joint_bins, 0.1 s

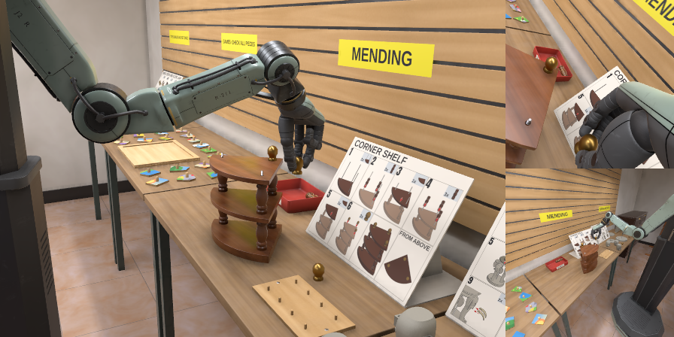R joints 89 26 85 25 -83 -41, 188 -619 267, 0 0 -100, 71 -71 0, 19, tips 20 37 148, 31 75 150, 8 76 149, -14 52 67. Torso joints 808. Base. Camera -854 -305 576, 94 -19 -29, -20 -98 0

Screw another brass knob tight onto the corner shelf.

125 130 128 133 122 120 9 128 128 128 128 128 128 128 128 128 128 128 128 128 128 128 128
